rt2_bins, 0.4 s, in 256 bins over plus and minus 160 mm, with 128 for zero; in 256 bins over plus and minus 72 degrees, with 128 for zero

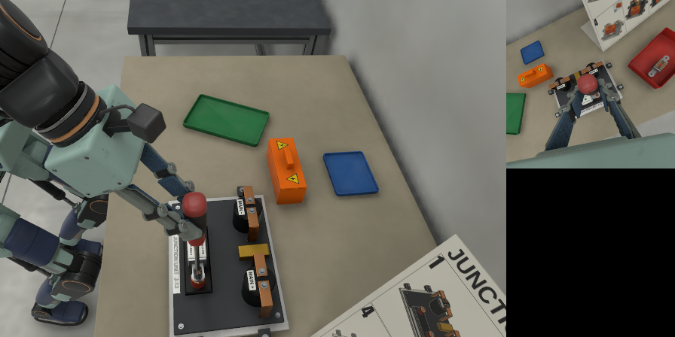R 509 -349 242, 55 -2 -84, -4 -100 0, 32. Camera 555 -620 674, 7 63 -77, 100 0 9

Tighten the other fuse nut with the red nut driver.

0 128 130 128 128 128 107 254
